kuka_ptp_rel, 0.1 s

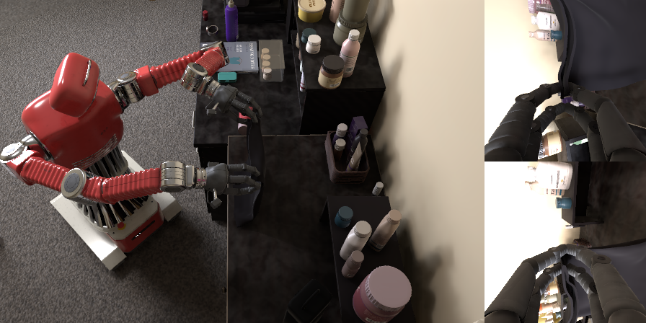R joints 127 -9 -64 31 -88 43 -14, 830 191 263, 60 75 -28, -18 -22 -96, 0, tips 18 -3 147, 18 7 148, -18 6 148, -18 -10 148. L joints 133 62 -73 115 -131 87 -120, 667 367 262, 92 26 -31, -30 -8 -95, 1, tips 19 7 147, 18 -11 148, -18 -5 147, -18 4 147. Torso joints 134. Camera 1248 -284 1300, -39 40 -83, 72 70 0

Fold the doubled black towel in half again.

R: PTP_REL {A1 -0.12, A2 0.16, A3 -0.09, A4 0.32, A5 -0.08, A6 -0.08, A7 0.19}
R: GRIP(0.3)
L: PTP_REL {A1 -0.02, A2 -0.03, A3 -0.02, A4 -0.13, A5 -0.02, A6 -0.08, A7 -0.08}
L: GRIP(0.0)
